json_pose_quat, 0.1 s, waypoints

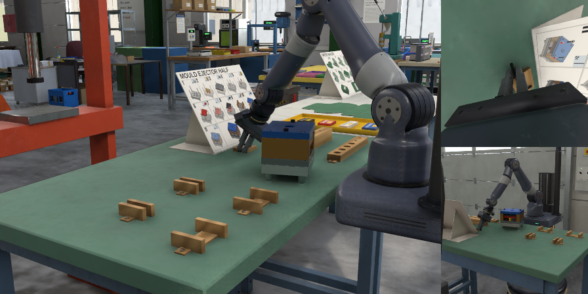R 592 -180 873, 50 -15 -86, 86 -1 50, 10. Base. Camera -176 1190 1252, 52 -82 -23, -85 -53 -1
{"arm": {"position": [0.592, -0.180, 0.873], "rotation": [0.234, 0.697, 0.665, 0.133], "gripper": 0.010}, "base": [0.000, 0.000, 0.000]}

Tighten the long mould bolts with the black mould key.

{"arm": {"position": [0.592, -0.179, 0.873], "rotation": [0.234, 0.695, 0.667, 0.131], "gripper": 0.000}, "base": [0.000, 0.001, 0.000]}
